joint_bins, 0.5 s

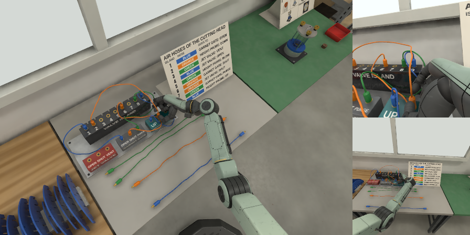R joints 20 38 59 56 -68 -18, 811 -45 62, 11 68 -72, 98 2 18, 10, tips 22 35 130, 24 75 131, 8 53 83, -14 49 73. Torso joints 614. Base. Camera 384 187 948, 36 -30 -88, -52 -85 7

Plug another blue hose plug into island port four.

131 134 174 109 92 170 69 127 125 128 126 133 128 128 127 131 128 129 131 128 128 128 128
